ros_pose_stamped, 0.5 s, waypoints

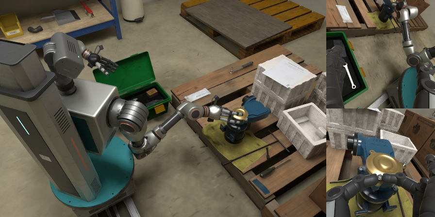R 486 -620 367, 52 -80 -29, -73 -60 34, 5, tips 0 -13 128, 23 83 143, 0 10 130, -23 82 143. L 487 96 489, -3 -86 -51, -87 -23 43, 126, tips 0 76 145, 23 -74 147, 0 -74 147, -23 -74 147. Base. Camera -511 -634 1399, 64 27 -72, 34 -94 -4
right_pose: {position: {x: 0.4857, y: -0.6198, z: 0.3665}, orientation: {x: 0.765, y: -0.248, z: 0.463, w: 0.374}}
right_gripper: {position: 0.0047}
right_thumb: {thumb_x: 0.0000, thumb_y: -0.0128, thumb_z: 0.1281}
right_index: {index_x: 0.0230, index_y: 0.0828, index_z: 0.1427}
right_middle: {middle_x: 0.0000, middle_y: 0.0095, middle_z: 0.1302}
right_ring: {ring_x: -0.0230, ring_y: 0.0817, ring_z: 0.1427}
left_pose: {position: {x: 0.4870, y: 0.0962, z: 0.4885}, orientation: {x: 0.747, y: -0.443, z: 0.240, w: 0.433}}
left_gripper: {position: 0.1261}
left_thumb: {thumb_x: 0.0000, thumb_y: 0.0757, thumb_z: 0.1449}
left_index: {index_x: 0.0230, index_y: -0.0741, index_z: 0.1465}
left_middle: {middle_x: 0.0000, middle_y: -0.0741, middle_z: 0.1465}
left_ring: {ring_x: -0.0230, ring_y: -0.0741, ring_z: 0.1465}
base: {forward: 0.0000, left: 0.0000, turn_left: 0.000}

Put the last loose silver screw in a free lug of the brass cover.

right_pose: {position: {x: 0.4857, y: -0.6198, z: 0.3631}, orientation: {x: 0.765, y: -0.248, z: 0.462, w: 0.374}}
right_gripper: {position: 0.0000}
right_thumb: {thumb_x: 0.0000, thumb_y: -0.0111, thumb_z: 0.1268}
right_index: {index_x: 0.0230, index_y: 0.0825, index_z: 0.1428}
right_middle: {middle_x: 0.0000, middle_y: 0.0063, middle_z: 0.1283}
right_ring: {ring_x: -0.0230, ring_y: 0.0817, ring_z: 0.1426}
left_pose: {position: {x: 0.4868, y: 0.0966, z: 0.4881}, orientation: {x: 0.747, y: -0.443, z: 0.240, w: 0.433}}
base: {forward: 0.0002, left: 0.0003, turn_left: 0.000}
